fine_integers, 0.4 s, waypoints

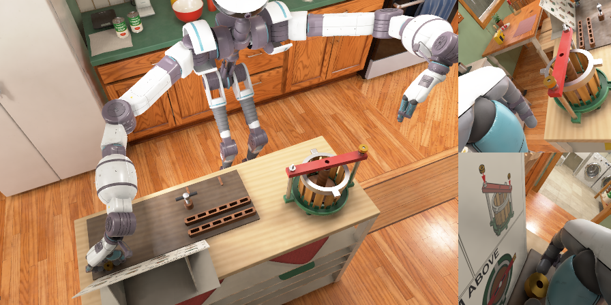R 774 -826 13, 0 0 -100, -1 -100 0, 22, tips 25 28 133, 25 87 135, 8 54 92. L 793 366 357, 0 0 -100, -46 89 0, 23, tips 22 -28 153, 22 -88 155, 9 -54 92. Base. Camera 1396 -500 1252, -60 18 -78, 36 93 -6
77360,-82586,1270,31401,-124,-8,2184,2459,2833,13325,2516,8680,13520,840,5435,9236,79260,36599,35669,7512,-30484,25,2258,2170,-2803,15305,2238,-8810,15466,890,-5392,9244,0,0,0

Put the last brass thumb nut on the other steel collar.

77362,-82586,1259,31401,-127,-9,1502,2455,3301,13316,2593,8248,13474,851,5439,9230,79259,36578,35647,7512,-30483,24,2225,2201,-2750,15302,2235,-8798,15462,888,-5400,9263,-10,0,0
